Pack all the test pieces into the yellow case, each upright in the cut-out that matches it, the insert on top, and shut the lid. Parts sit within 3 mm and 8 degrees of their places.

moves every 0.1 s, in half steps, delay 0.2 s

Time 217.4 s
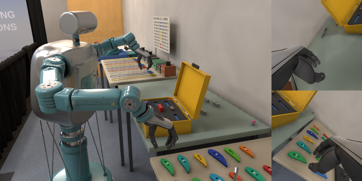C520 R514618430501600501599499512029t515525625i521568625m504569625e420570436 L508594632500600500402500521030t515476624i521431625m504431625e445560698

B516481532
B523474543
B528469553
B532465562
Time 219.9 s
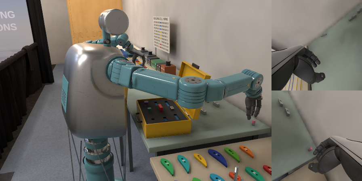C520 R620618482500600501574499567029t515525625i521568625m504569625e540570433 L498594643500600500408500460030t515476624i521431625m504431625e409560661

R521504526500516500500
R529508538498520501500
R533510543497524499500
R535512542497526499500
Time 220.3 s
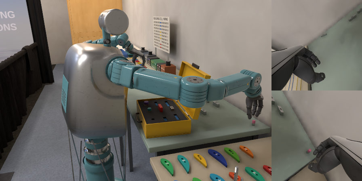C520 R624620487500600501580499560029t515525625i521568625m504569625e542570436 L498594643500600500408500460030t515476624i521431625m504431625e409560661

R530508535500524500500
R522506528502520499500
R515514520500516500500
R510522513500512500500
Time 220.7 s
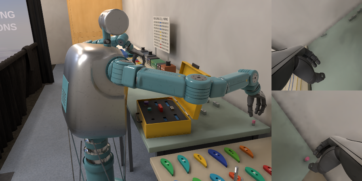C520 R631622495500600500589500545029t515525625i521568625m504569625e548571445 L498594643500600500408500460030t515476624i521431625m504431625e409560661

R505524507
R502516504
R501508502
hold
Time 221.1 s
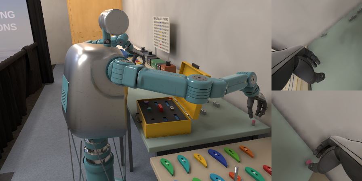C520 R632626497500600500592500538029t515525625i521568625m504569625e549573449 L498594643500600500408500460030t515476624i521431625m504431625e409560661

hold
hold
R497510497t500507500i500496500m500495500
R495522498
R497528497t500507500i500496500m500495500
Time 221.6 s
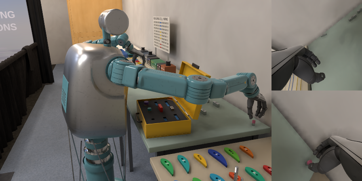C520 R633627498500600500592500539029t515525625i521568625m504569625e549573449 L498594643500600500408500460030t515476624i521431625m504431625e409560661

R499528498t500506500i500496500m500495500
R500522500t500505500i500496500m500495500
R500514500t500505500i500496500m500495500
R500506500t500505500i500496500m500495500
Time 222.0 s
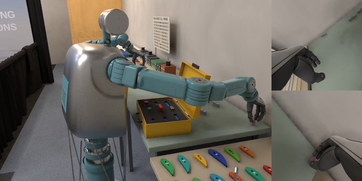C520 R632631497500600500592500539017t515532625i521564625m504563625e549575449 L498594643500600500408500460030t515476624i521431625m504431625e409560661

Rt500502500i500496500m500494500
Rt500504498i500499499m500499499
Rt501509496i499496498m500498498
Rt501514495i499494498m500497498
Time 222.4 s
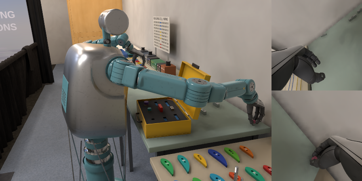C520 R632634497500600500592500539007t515536625i521560626m504557626e549576449 L498594643500600500408500460030t515476624i521431625m504431625e409560661

Ri499493498m500496498
Rt501510497
Rt500507498i500494498m501497498
hold
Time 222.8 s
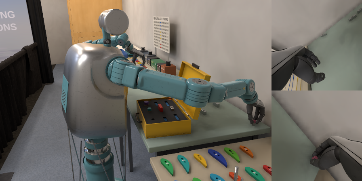C520 R632634497500600500592500539005t515538624i521560625m504558625e549576449 L498594643500600500408500460030t515476624i521431625m504431625e409560661

R500496500
R500490500i499495499m500497499
R498476501
R496460500e501478491
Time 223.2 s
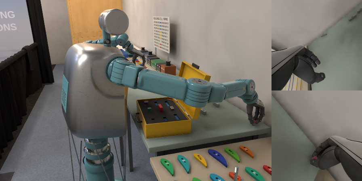C520 R632634497500600500592500539006t515538624i521559625m505558625e549576449 L498594643500600500408500460030t515476624i521431625m504431625e409560661

R493442499500498500500e498470486
R488428496501496502500e497468482
R481416491499492503500
R472404484498490501500
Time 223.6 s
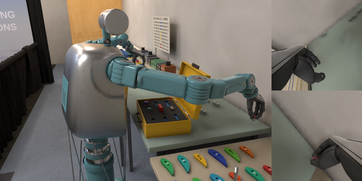C520 R631626497500600500592500539006t515538624i521560626m504558625e549572447 L498594643500600500408500460030t515476624i521431625m504431625e409560661

R463400478498486501500
R457402474497484503500t501510496i500493497m500496498
R451406470497482503500t501511496
R447408466497480503500t501512496i500492497
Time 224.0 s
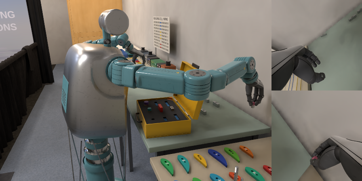C520 R625606494500600499589501545006t515538624i521560626m504558625e546565441 L498594643500600500408500460030t515476624i521431625m504431625e409560661

R441412462497480503500
R436418459497478503500e470472463
R431426457497476503500
R425432455497476503500
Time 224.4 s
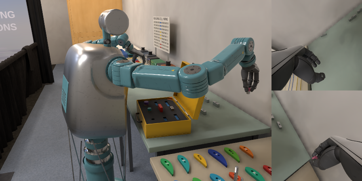C520 R614587487499600497582503557005t515538624i521559625m504558625e541560433 L498594643500600500408500460030t515476624i521431625m504431625e409560661

R418444454497474503500
R411456452497474503500
R403470458497474503500
R396484469496474502500
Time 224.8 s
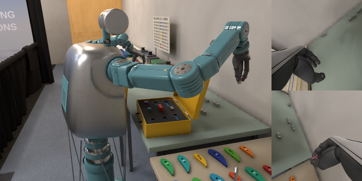C520 R598572478498600494571505571005t515538624i522559625m504558625e533556424 L498594643500600500408500460030t515476624i521431625m504431625e409560661

R393496486498476501500
R390506506498478501500
R393510529497480499500
R401512547497484499500
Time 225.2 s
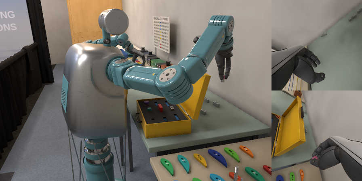C520 R577568471500600492557507582005t515538624i522559625m504558625e521557415 L498594643500600500408500460030t515476624i521431625m504431625e409560661

R409512563499486498500
R416514574499486498500
R425516585499486498500
R437520593498486496500
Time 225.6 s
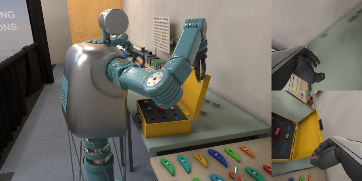C520 R558570478503599490547508588005t515538624i522559625m504558625e513558411 L498594643500600500408500460030t515476624i521431625m504431625e409560661

R450524599500486496500e567484542 Le500502500
R462530602500484496500e575480556
R475534603500484496500e581482571
R489540604500486496500e582486583
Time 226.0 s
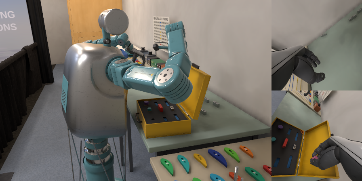C520 R542574498508599489537508592005t515538624i522559625m504558625e523556417 L498594643500600500408500460030t515476624i521431625m504431625e409560661

R500544606500486496500
R508546605502484495500
R513548601502484495500
R515550600503486497500
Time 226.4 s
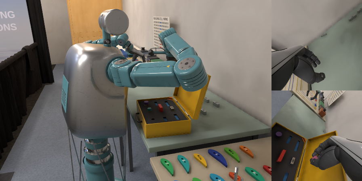C520 R540582520513598488528508596005t515538624i522559625m504558625e540553434 L498594643500600500408500460030t515476624i521431625m504431625e409560661

R509546596505486496500
R499540587507486497500
R487530568507488497500
R475520549508492499500t500510497m501495498
